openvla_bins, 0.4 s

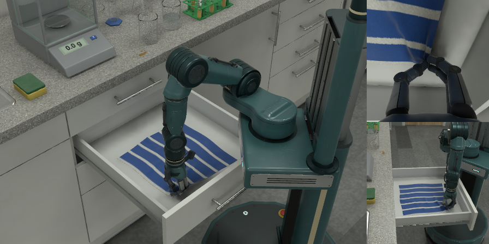R -23 220 1631, 2 78 62, 79 38 -49, 0, tips 0 -5 119, 10 5 121, -10 5 121. Camera 1853, 0 -77 -64

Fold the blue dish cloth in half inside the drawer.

101 82 125 127 132 131 0 128 128 128 128 128 128 128 127 128
